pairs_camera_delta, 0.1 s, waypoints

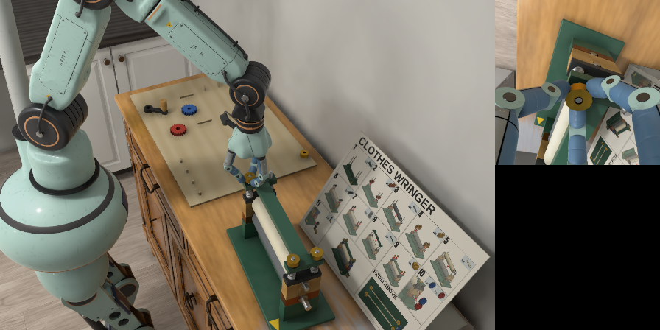R 5 28 1234, -1 74 67, 99 -11 13, 18, tips 0 -16 145, 16 9 146, -14 8 145. Base. Camera 1061, 1 -74 -67

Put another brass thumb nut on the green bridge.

position x=+1 y=+0 z=+1 rotation rx=-0.1 ry=+12.3 rz=+10.9 grip=-15 thumb thumb_x=+0 thumb_y=+19 thumb_z=-10 index index_x=-26 index_y=-15 index_z=-18 middle middle_x=+23 middle_y=-11 middle_z=-15 | base forward=+0 left=+0 turn_left=+0.0
